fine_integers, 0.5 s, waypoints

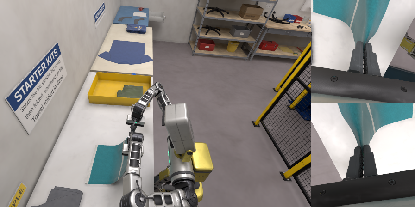R 329 -216 1082, 15 -1 -99, 99 -1 15, 4. L 331 -4 1082, 15 -1 -99, -99 0 -15, 4. Base. Camera 295 496 2010, -9 -72 -68, -99 3 11
32939,-21624,108190,21461,21311,1586,375,33103,-352,108241,-21485,21477,-1637,380,0,0,0

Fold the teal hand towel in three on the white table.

32038,-21545,108150,21681,21535,1174,55,32205,-343,108150,-21642,21638,-1292,41,-20,0,5
